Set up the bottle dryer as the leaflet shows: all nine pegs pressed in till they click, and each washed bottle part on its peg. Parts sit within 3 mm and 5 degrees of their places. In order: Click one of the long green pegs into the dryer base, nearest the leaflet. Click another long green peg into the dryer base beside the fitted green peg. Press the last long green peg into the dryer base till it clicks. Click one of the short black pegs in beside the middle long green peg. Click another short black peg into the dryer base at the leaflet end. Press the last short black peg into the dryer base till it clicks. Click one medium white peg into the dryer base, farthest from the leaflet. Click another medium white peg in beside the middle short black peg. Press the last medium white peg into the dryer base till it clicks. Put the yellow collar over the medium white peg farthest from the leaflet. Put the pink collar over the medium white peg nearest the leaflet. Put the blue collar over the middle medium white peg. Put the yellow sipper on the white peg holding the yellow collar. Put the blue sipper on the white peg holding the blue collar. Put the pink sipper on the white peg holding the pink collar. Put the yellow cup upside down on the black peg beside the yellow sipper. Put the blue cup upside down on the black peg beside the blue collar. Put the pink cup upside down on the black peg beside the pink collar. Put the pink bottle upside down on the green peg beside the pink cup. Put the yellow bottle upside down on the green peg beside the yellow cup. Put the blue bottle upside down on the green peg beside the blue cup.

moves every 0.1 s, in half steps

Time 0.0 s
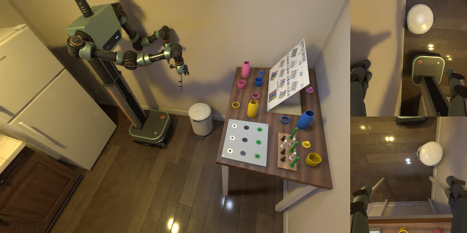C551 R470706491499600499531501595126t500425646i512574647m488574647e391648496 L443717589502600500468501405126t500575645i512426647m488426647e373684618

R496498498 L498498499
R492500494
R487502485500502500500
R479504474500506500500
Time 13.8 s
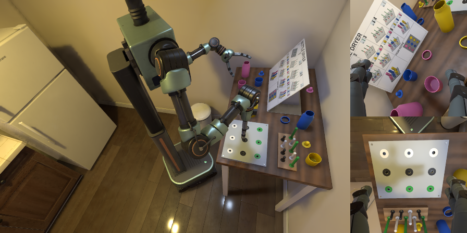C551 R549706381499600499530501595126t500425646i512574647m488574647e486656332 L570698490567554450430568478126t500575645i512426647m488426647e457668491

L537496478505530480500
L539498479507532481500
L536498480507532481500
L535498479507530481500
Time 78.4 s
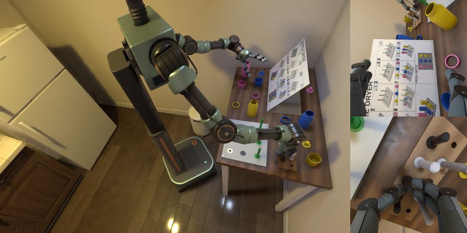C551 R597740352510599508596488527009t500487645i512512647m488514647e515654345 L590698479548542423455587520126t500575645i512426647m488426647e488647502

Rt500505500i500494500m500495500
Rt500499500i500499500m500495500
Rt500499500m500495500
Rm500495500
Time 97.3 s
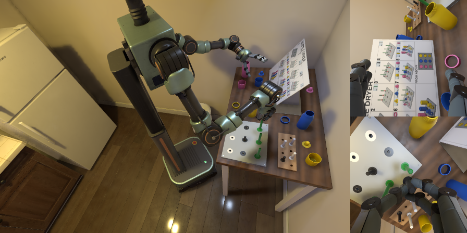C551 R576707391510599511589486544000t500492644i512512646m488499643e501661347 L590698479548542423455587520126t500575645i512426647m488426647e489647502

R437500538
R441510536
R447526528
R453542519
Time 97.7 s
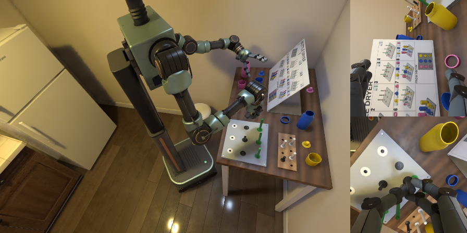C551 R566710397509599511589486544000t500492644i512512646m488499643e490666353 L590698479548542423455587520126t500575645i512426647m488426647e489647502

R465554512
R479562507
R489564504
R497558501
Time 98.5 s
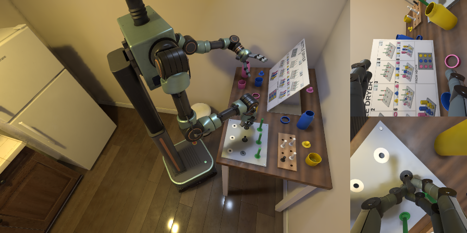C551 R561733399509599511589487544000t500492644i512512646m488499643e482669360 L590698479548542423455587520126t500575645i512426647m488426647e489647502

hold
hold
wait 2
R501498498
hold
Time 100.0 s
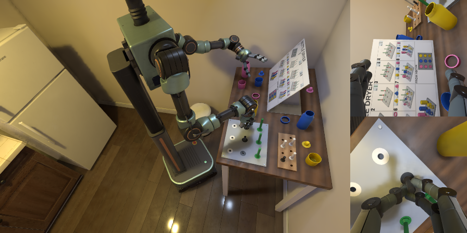C551 R560736400510599512588485544000t500492644i512512646m488499643e480669360 L590698479548542423455587520126t500575645i512426647m488426647e489647502

R497506501
R497504501
R497504501
R497504501t500514493i500478489
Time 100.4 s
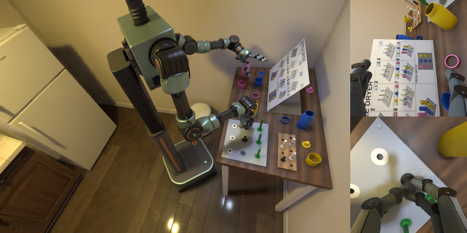C551 R560737400510599512588485544000t500492644i512512646m488499643e480669361 L590698479548542423455587520126t500575645i512426647m488426647e489647502

R497506501
R498506499
R498508499
R498508499
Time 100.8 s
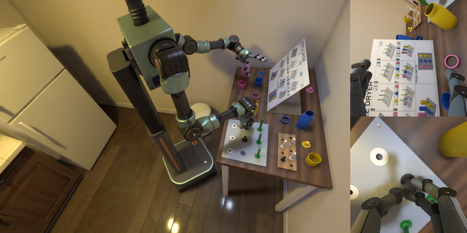C551 R560738400511599512588485544000t500492644i512512646m488499643e480670361 L590698479548542423455587520126t500575645i512426647m488426647e489647502

R498498499
hold
hold
hold
R497498501
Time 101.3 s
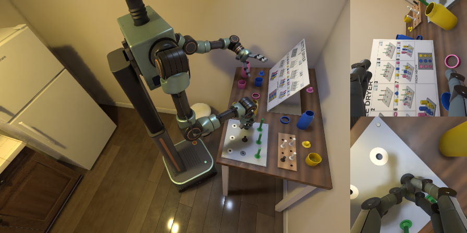C551 R560738400510599512588485544000t500492644i512512646m488499643e480670361 L590698479548542423455587520126t500575645i512426647m488426647e489647502

hold
hold
R497500501
R497502501
R497504501
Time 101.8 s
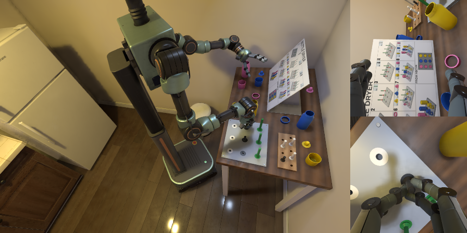C551 R560738400510599512588485544000t500492644i512512646m488499643e480670361 L590698479548542423455587520126t500575645i512426647m488426647e489647502

R498506499
R498506499
R498508499
R498510499
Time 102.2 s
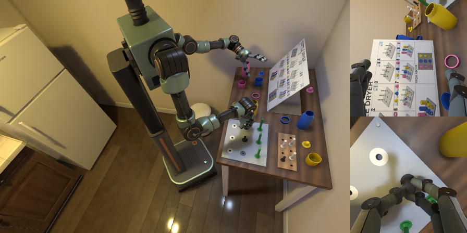C551 R560739400511599512588485544000t500492644i512512646m488499643e480670362 L590698479548542423455587520126t500575645i512426647m488426647e489646502

R498512499
R497512501
R497514501t500513495i500477489m500493497
R498512499
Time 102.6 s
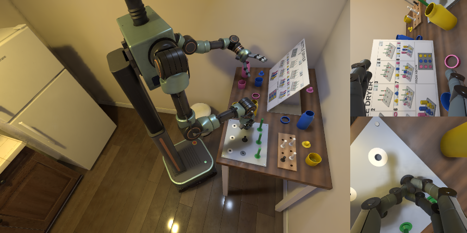C551 R560740400511599512588485544000t500492644i512512646m488499643e481670362 L590698479548542423455587520126t500575645i512426647m488426647e489646502

R496512498
hold
R496512500
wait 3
R496508500
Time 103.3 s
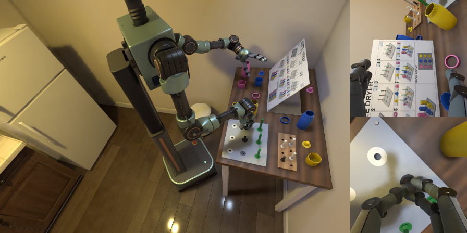C551 R560740400511599512588485544000t500492644i512512646m488499643e481670362 L590698479548542423455587520126t500575645i512426647m488426647e489646502

R496504500
R496502500
R496498500
R497496501
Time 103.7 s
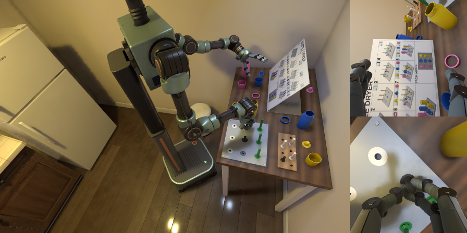C551 R560740400510599512588485544000t500492645i512512646m488499643e480670362 L590698479548542423455587520126t500575645i512426647m488426647e489647502

R497494501
hold
Rt500515493i500477488m500492496
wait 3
Rt500508497i500488495m500496498
Rt500501500i500499500m500501500
Rt500499500i500501500m500502500
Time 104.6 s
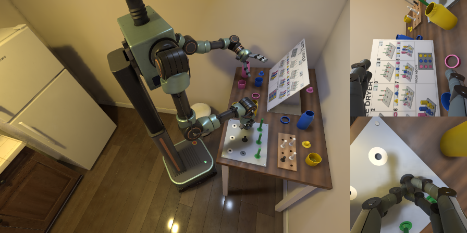C551 R560739400510599512588485544000t500491646i512512647m488499643e480670362 L590698479548542423455587520126t500575645i512426647m488426647e489647502

Rt500497500i500502500m500503500
Rt500496499i500503499m500503499
Rt500492499i500507499m500512501
Rt500489500i500511500m500517503
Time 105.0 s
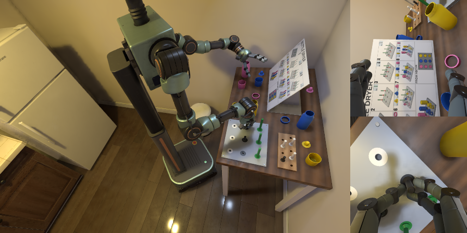C551 R560739400510599512588485544010t500485645i512518646m488506644e480670362 L590698479548542423455587520126t500575645i512426647m488426647e489647502

Ri500507500m500516503
Ri500502500m500511502
Rm500506501
hold
Ri500499500
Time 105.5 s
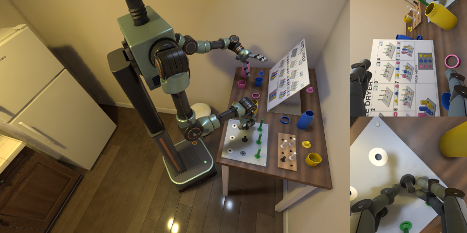C551 R560739400510599512588485544026t500477645i512521647m488520646e480670362 L590698479548542423455587520126t500575645i512426647m488426647e489647502

hold
Rm500501500
hold
R497492501
R497480501
R497468501
R500456500
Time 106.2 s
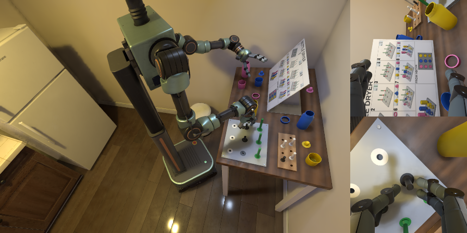C551 R560736400511599512588485544027t500477645i512521647m488521646e480669361 L590698479548542423455587520126t500575645i512426647m488426647e489647502

R500442500
R499430497
R502428487
R508434475
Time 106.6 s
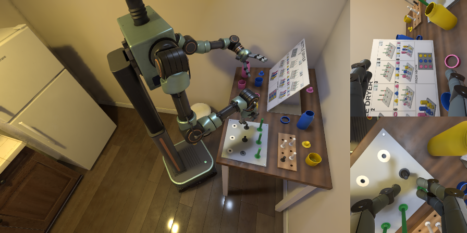C551 R561722399511599512588485544027t500477645i512521647m488521646e482668356 L590698479548542423455587520126t500575645i512426647m488426647e489647502

R515444460500496500500
R520462450500492500500
R522476446499484502500
R519488447499474502500
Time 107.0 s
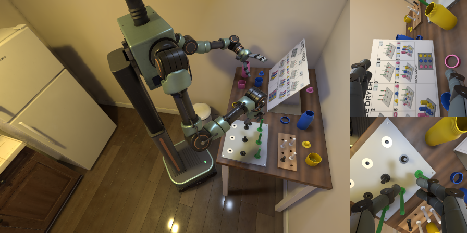C551 R565713389509599512585486550027t500477645i512521647m488521646e490661341 L590698479548542423455587520126t500575645i512426647m488426647e489647502

R517494451500470500500
R515498452500468500500
R515498450500468500500
R517498446500468500500
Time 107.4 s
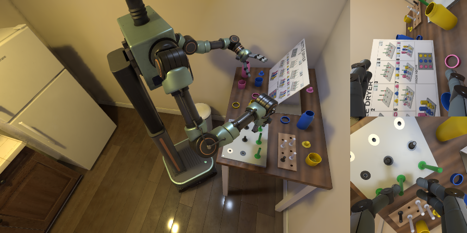C551 R569713378506599514571486569027t500477645i512521647m488521646e495652330 L590698479548542423455587520126t500575645i512426647m488426647e489647502

R517498446500468500500
R518496449500468500500
R518496449500468500500
R519496451500468500500
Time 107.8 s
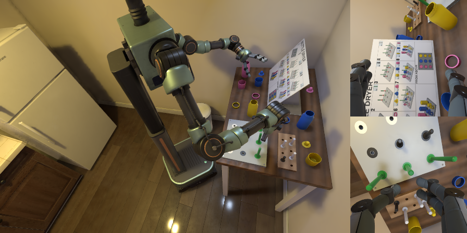C551 R573712366502599515553486584027t500477645i512521647m488521646e500645323 L590698478548542423455587520126t500575645i512426647m488426647e489647502

R518496449500468500500
R518498449498468499500
R517498451498468499500
R517496451500468500500
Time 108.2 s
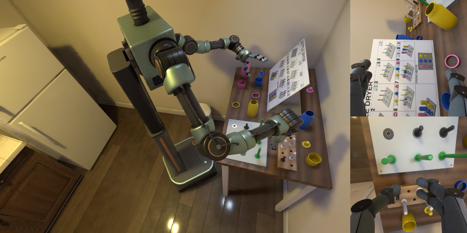C551 R577712355498599515531486594027t500477645i512521647m488521646e504641321 L590698479548542423455587520126t500575645i512426647m488426647e489647502

R524500451500472500500
R534510457498480499500
R546520465498486499500
R557526474
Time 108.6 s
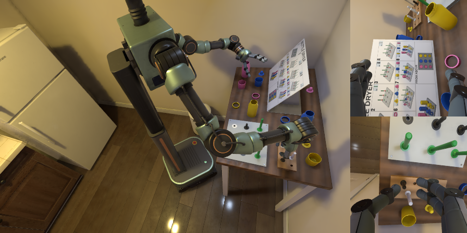C551 R585715345495599515515486598027t500477645i512521647m488521646e510642326 L590698478548543423455587520126t500575645i512426647m488426647e489647502

R553532483
R536536491
R519534493
R503526499
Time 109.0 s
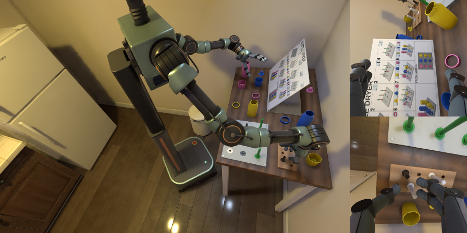C551 R594722342495599515514486598027t500477645i512521647m488521646e520645337 L590698479548543423455587520126t500575645i512426647m488426647e488647502

R495516502
R495506502
hold
hold
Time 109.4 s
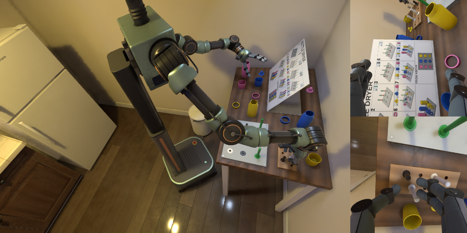C551 R594726342495599514514487598027t500477645i512521647m488521646e520646339 L590698479548542423455587520126t500575645i512426647m488426647e488647502

hold
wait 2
R496496500
hold
hold
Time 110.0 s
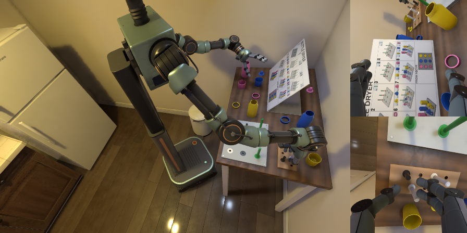C551 R594726342496599514515487598027t500477645i512521647m488521646e520646338 L590698479548542423455587520126t500575645i512426647m488426647e488647502

hold
R496502503t500501500
R496510505
R495516506t500504498i500497499m500497499
R494522508t500501500i500499500m500501500
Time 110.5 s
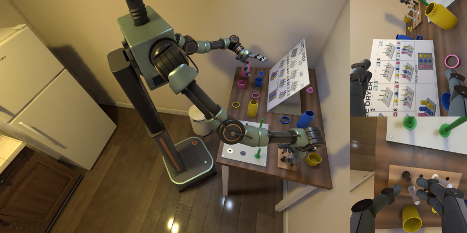C551 R594728342495599514514487598025t500479645i512521646m488521646e520647340 L590698479548542423455587520126t500575645i512426647m488426647e488647502

R495530506t500504499i500497499m500497499
R495536502t500508498i500494499m500494499
R497536501t500511497i500492498m500492498
R497530501t500497501i500502501m500502501
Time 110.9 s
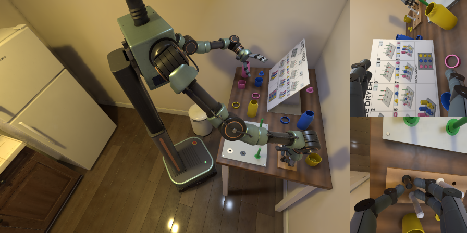C551 R593736343495599514515486598012t500486643i512515645m488516645e523648345 L590698479548542423455587520126t500575645i512426647m488426647e488647502

R496522503
R496512503m500505502
Rt500496501
hold
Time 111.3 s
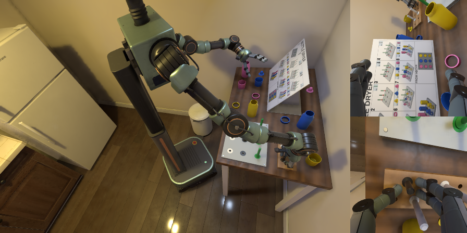C551 R593740343495599514514487598023t500480645i512520647m488520647e525648347 L590698479548542423455587520126t500575645i512426647m488426647e488647502

hold
R498498499i500499500m500499500
Rt500504499i500497499m500496499
R499496502t500503500i500497500m500496500
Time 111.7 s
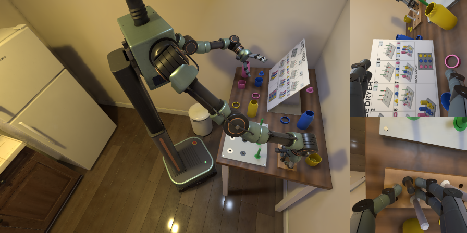C551 R594740343496599514515487598022t500480645i512519646m488519647e526647348 L590698479548542423455587520126t500575645i512426647m488426647e488647502

Rt500504500i500495500m500495500
Rt500504500m500496500
Rt500504500i500495500m500495500
Rt500504500i500495500m500495500
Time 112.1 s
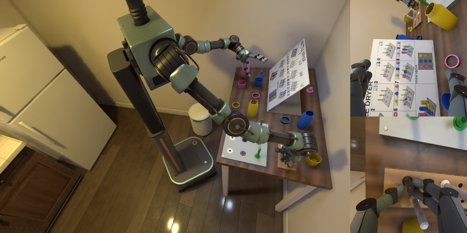C551 R594740343496599514515487598011t500485645i512513647m488513647e526647348 L590698479548542423455587520126t500575645i512426647m488426647e488647502

Rt500504500i500495500m500495500
Rt500504500i500495500m500495500
Rt500499500i500499500m500495500
Ri500500499m500495500
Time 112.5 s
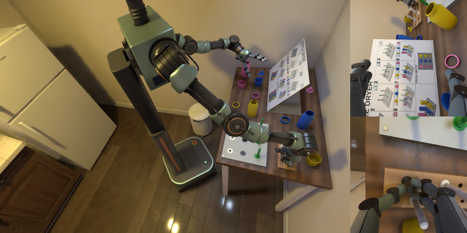C551 R594740343496599514515487598005t500487645i512511647m488508647e526647348 L590698479548542423455587520126t500575645i512426647m488426647e488647502

Rt500507497i500493497m500495498
Rt500516494i500487495m500491495
Rt500521490i500483493m500487493
R497494501i500482492m500490494
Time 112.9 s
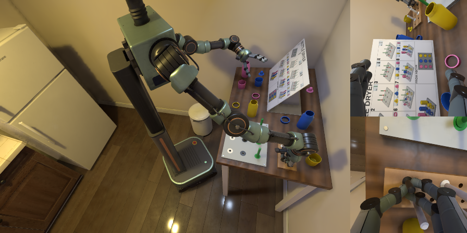C551 R594740343495599514515487598000t500491644i512512647m488500643e526647348 L590698479548542423455587520126t500575645i512426647m488426647e488647502

R497486501i500479491
R496476500t500516492
R496464500m500494497
R496452500i500479490
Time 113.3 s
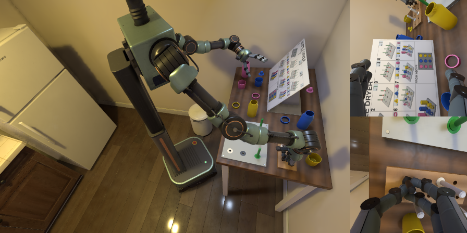C551 R594734343496599514514487598000t500491644i512511647m488498642e523648344 L590698479548542423455587520126t500575645i512426647m488426647e488647502

R494440499
R490432502
R480434508
R468438516
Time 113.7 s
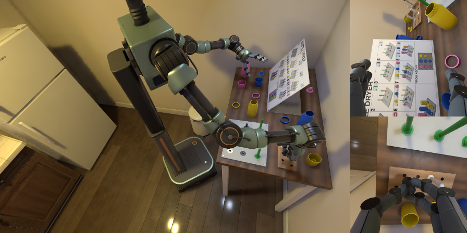C551 R592722343496599514515487598000t500492644i512511647m488498643e517646335 L590698479548542423455587520126t500575645i512426647m488426647e488647502

R456446521
R448450524
R446454525
R446458525
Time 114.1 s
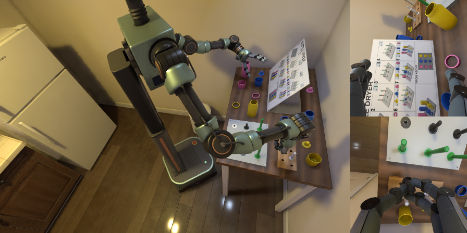C551 R581711349496599513514487598000t500492644i512511647m488498643e508640323 L590698479548542423455587520126t500575645i512426647m488426647e489647502

R442470528
R437480534
R437490534
R435496533
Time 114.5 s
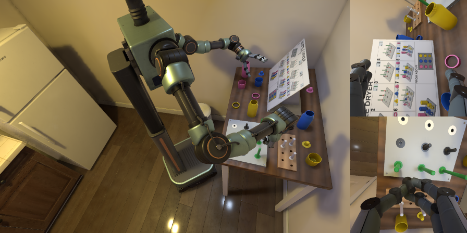C551 R569707355496599514515487598000t500492644i512511647m488498643e502631313 L590698479548542423455587520126t500575645i512426647m488426647e489647502

R435500533
R437502529
R438514519
R437528505t500515493i500478490
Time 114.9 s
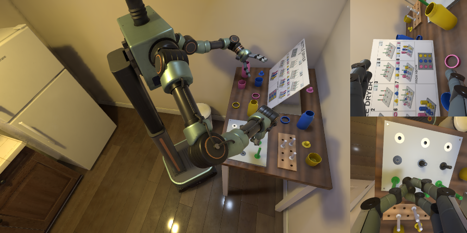C551 R554710361496599514515487598000t500492644i512511647m488499643e498623308 L590698479548542423455587520126t500575645i512426647m488426647e489647502

R446540492
R455548483
R470556483
R481558489
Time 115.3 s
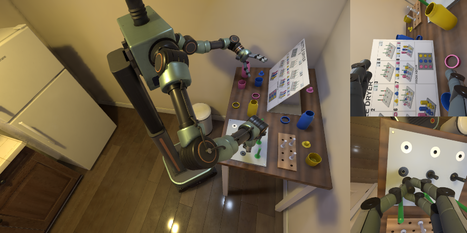C551 R547720358496599514515487598000t500491644i512511647m488498643e491626308 L590698479548542423455587520126t500575645i512426647m488426647e489647502

R490554493
R495544497
R497534501
R497524501
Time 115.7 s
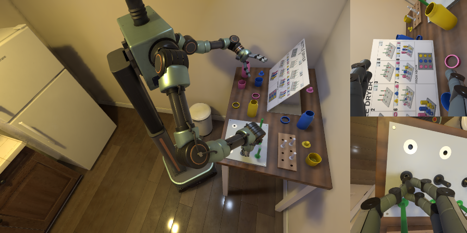C551 R546731357495599514515487598000t500491644i512511647m488498643e485639314 L590698479548542423455587520126t500575645i512426647m488426647e489647502

R498512499
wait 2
Rt500516492i500478489m500493497
hold
R498502504502500501500
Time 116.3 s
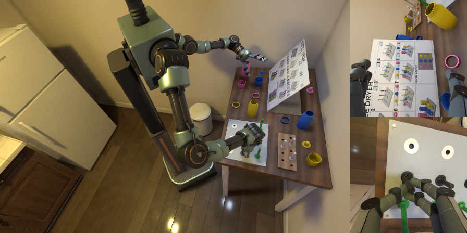C551 R546733357496599514515487598000t500491644i512510647m488498643e484641316 L590698479548542423455587520126t500575645i512426647m488426647e489647502

R498506504504500502500
R500508504505500503500
R499510502
R497510501
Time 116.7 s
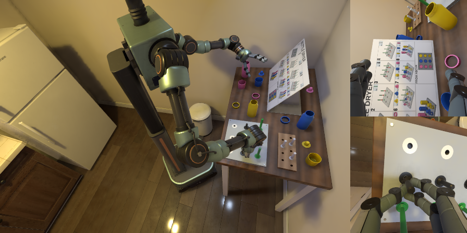C551 R546735358494598517515484598000t500491644i512510647m488498643e484643318 L590698479548542423455587520126t500575645i512426647m488426647e489647502

R497510501
R497508501
R497506501
R497504501
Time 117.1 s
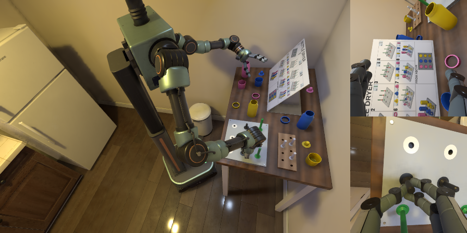C551 R546737358494598517515484598000t500491644i512510647m488498643e483645319 L590698479548542423455587520126t500575645i512426647m488426647e489647502

R497504501
R497504501
R496506500
R497506501t500516493i500477488
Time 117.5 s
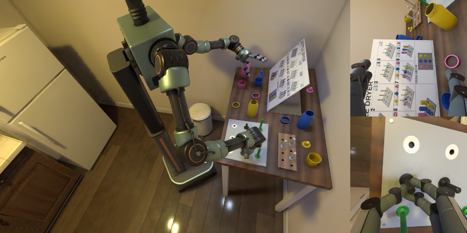C551 R546738358494598517515484598000t500491644i512510647m488498643e483646320 L590698479548542423455587520126t500575645i512426647m488426647e489647502

R497506501
R497506501
R497498501
R497496501
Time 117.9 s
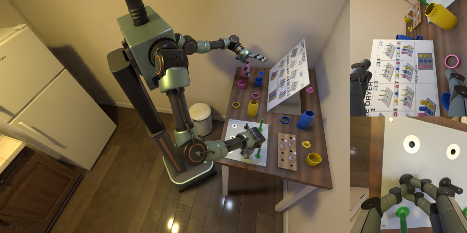C551 R546739358494598517515484598000t500491645i512510647m488498643e483647321 L590698479548542423455587520126t500575645i512426647m488426647e489646502

hold
hold
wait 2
R497500501
R497502501
